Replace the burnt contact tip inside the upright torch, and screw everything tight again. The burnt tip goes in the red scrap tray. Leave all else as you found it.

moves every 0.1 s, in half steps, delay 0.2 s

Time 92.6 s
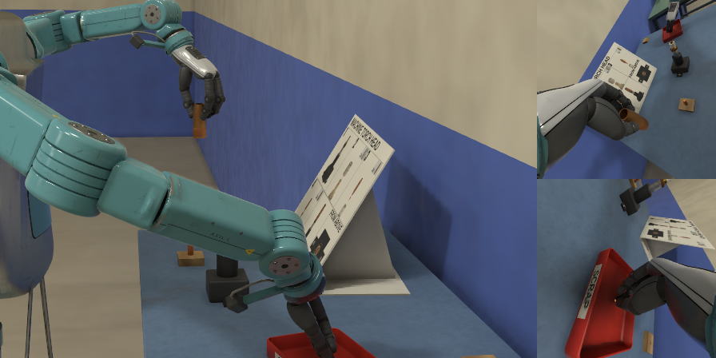C512 R525625548540591499502500600007t515536624i524557624m506560625e450550498 L467564707500600501412500548017t515470624i525437625m505438624e380527745

Rt500486501i500514501
Rt500491500
hold
hold
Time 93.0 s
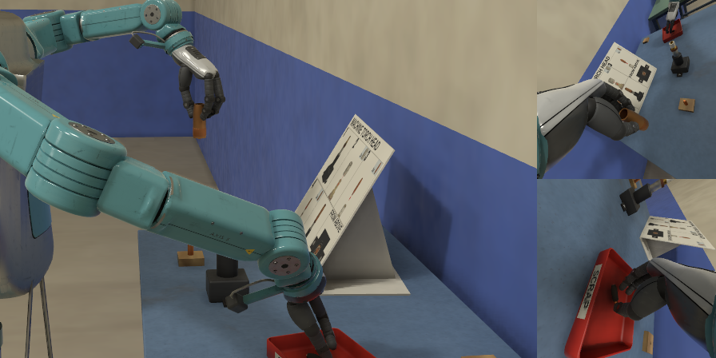C512 R525625548540591499502500600034t515523624i524571626m506572625e450550498 L467564707500600501412500548017t515470624i525437625m505438624e380527745

hold
hold
R500490500501500502500
R499474498502500504500
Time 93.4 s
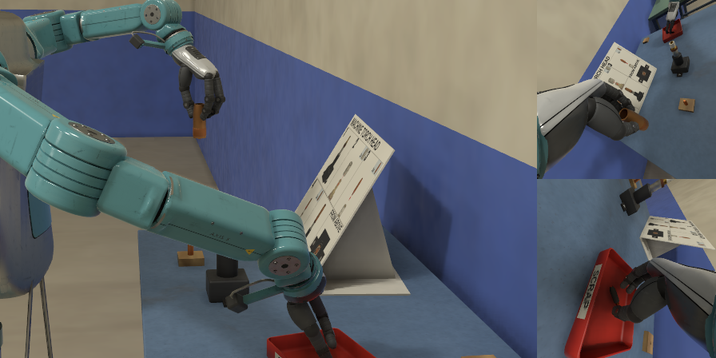C512 R525625548540591499502500600037t515521624i524573626m506574625e450550498 L467564707500600501412500548017t515470624i525437625m505438624e380527745

R499454498501500506500
R498436496501500506500e500462489
R499414498501500506500
R500390500499500507500 Lt501474490m501512494
